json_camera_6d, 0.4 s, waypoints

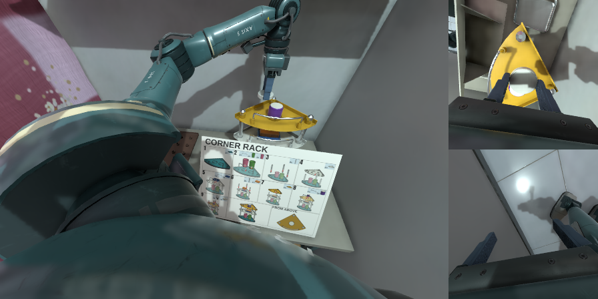R 236 927 418, 3 71 71, -94 -22 26, 110. L 145 -198 523, 0 70 71, 15 -71 69, 51. Base. Head 52 46. Camera 1388, 0 -70 -72
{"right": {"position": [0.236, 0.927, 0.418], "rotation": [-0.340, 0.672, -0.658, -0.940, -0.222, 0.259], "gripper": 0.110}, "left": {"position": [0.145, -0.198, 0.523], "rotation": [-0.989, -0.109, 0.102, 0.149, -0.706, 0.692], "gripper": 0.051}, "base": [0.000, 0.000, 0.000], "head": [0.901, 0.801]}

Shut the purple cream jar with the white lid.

{"right": {"position": [0.236, 0.927, 0.418], "rotation": [-0.339, 0.672, -0.658, -0.940, -0.222, 0.258], "gripper": 0.110}, "left": {"position": [0.190, -0.191, 0.523], "rotation": [-0.989, -0.107, 0.104, 0.150, -0.708, 0.690], "gripper": 0.044}, "base": [-0.001, 0.000, 0.000], "head": [0.901, 0.801]}
